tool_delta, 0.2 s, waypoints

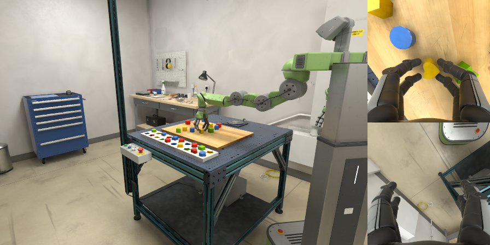R 1100 434 1553, 0 100 0, -99 0 -11, 126, tips 18 -74 147, 18 74 147, -18 74 147, -18 -74 147. L 132 468 1570, -2 100 5, 92 1 39, 30, tips 19 24 146, 18 -23 146, -18 -23 146, -18 24 146. Base. Camera 523, 0 25 97, 100 1 0

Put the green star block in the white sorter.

R500500500500500500500 L500500500500500500513t499506500i500493500m500495500r500505500 B501500500
